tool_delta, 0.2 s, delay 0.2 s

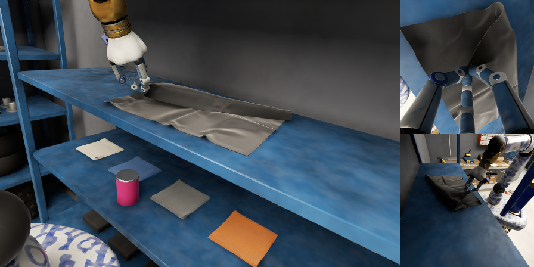R -142 151 634, 25 89 39, 92 -33 18, 0, tips 0 -5 147, 7 6 148, -5 3 147. Camera 1424, 4 39 92, 100 -10 0

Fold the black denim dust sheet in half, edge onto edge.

R505478498507496513553t500534474i461475458m538478459
